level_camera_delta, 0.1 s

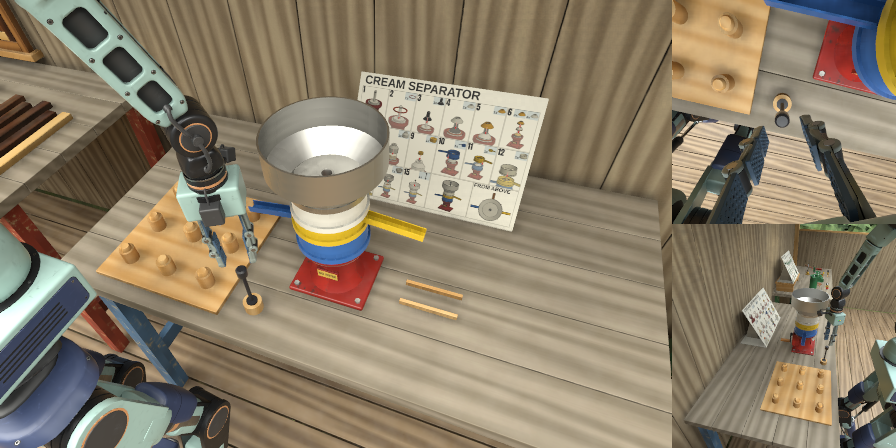R -227 642 532, 1 100 0, 99 -1 12, 44. Base. Camera 815, -5 73 68, 100 7 0

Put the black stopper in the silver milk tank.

R499517501500500501500 B500500500
